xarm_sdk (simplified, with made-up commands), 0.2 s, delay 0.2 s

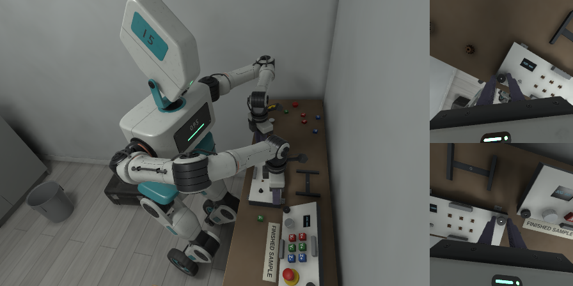R 445 18 51, 0 0 -100, 41 -91 0, 32. L 286 237 52, 0 0 -100, 82 -57 0, 32. Base. Camera 664 -516 868, -48 57 -67, 84 53 -16
right.set_servo_cartesian([445.1, 18.5, 51.1, 179.9, 0.3, 24.3])
right.set_gripper_position(213)
left.set_servo_cartesian([286.4, 236.8, 51.6, -179.9, -0.1, 55.1])
left.set_gripper_position(213)
base.move(0.0, 0.0, 0.0)

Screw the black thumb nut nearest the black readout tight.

right.set_servo_cartesian([444.7, 18.8, 50.8, 179.9, 0.3, 34.4])
right.set_gripper_position(73)
left.set_servo_cartesian([286.1, 236.8, 51.5, -179.9, -0.1, 63.8])
left.set_gripper_position(80)
